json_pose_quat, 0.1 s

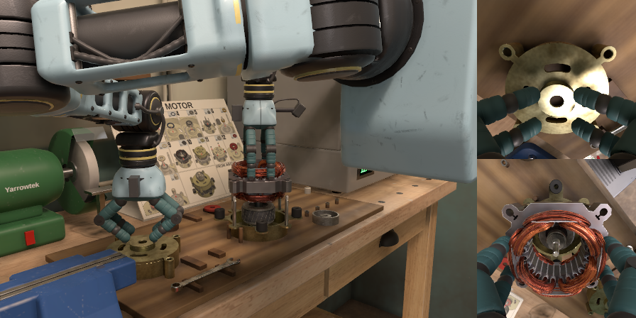R 403 -70 151, 1 0 -100, -71 71 -1, 96, tips 20 -55 131, 19 57 132, -19 57 132, -19 -56 132. L 444 184 52, 0 0 -100, -70 -71 0, 29, tips 18 23 109, 19 -22 109, -19 -23 109, -19 23 109. Base. Camera -135 573 318, 67 -72 -18, -74 -68 0
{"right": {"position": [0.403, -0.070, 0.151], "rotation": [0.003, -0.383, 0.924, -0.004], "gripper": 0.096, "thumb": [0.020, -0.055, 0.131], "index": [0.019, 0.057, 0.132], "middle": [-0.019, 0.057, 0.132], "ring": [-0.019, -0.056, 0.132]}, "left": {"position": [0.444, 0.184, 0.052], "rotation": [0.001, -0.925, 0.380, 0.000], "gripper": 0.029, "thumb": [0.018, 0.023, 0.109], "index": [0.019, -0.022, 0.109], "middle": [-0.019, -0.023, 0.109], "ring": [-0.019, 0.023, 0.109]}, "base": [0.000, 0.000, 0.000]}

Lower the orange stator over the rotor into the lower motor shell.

{"right": {"position": [0.402, -0.070, 0.153], "rotation": [0.015, -0.381, 0.924, -0.015], "gripper": 0.082, "thumb": [0.019, -0.028, 0.132], "index": [0.020, 0.016, 0.131], "middle": [-0.018, 0.015, 0.131], "ring": [-0.018, -0.016, 0.131]}, "left": {"position": [0.443, 0.184, 0.053], "thumb": [0.018, 0.022, 0.109], "index": [0.019, -0.023, 0.109], "middle": [-0.019, -0.024, 0.108], "ring": [-0.019, 0.023, 0.108]}}
